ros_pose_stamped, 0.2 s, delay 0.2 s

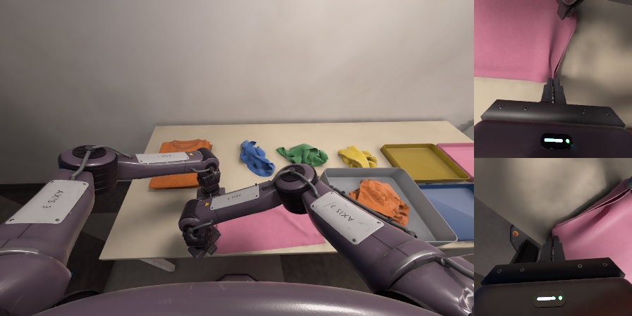R 290 110 14, 4 -3 -100, 76 -64 5, 2. L 433 102 42, -15 0 -99, -9 100 1, 2. Base. Head 0 50. Camera 132 2 758, 64 0 -77, 0 -100 0
right_pose: {position: {x: 0.2899, y: 0.1102, z: 0.0143}, orientation: {x: 0.906, y: 0.422, z: 0.011, w: 0.023}}
right_gripper: {position: 0.0025}
left_pose: {position: {x: 0.4332, y: 0.1024, z: 0.0425}, orientation: {x: 0.045, y: -0.996, z: -0.003, w: 0.078}}
left_gripper: {position: 0.0019}
base: {forward: 0.0000, left: 0.0000, turn_left: 0.000}
head: {pan: 0.000, tilt: 0.874}

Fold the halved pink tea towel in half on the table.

right_pose: {position: {x: 0.2919, y: 0.1032, z: 0.0285}, orientation: {x: 0.914, y: 0.404, z: 0.016, w: 0.010}}
right_gripper: {position: 0.0013}
left_pose: {position: {x: 0.4332, y: 0.0980, z: 0.0461}, orientation: {x: 0.046, y: -0.996, z: -0.002, w: 0.078}}
left_gripper: {position: 0.0000}
base: {forward: 0.0000, left: -0.0001, turn_left: 0.000}
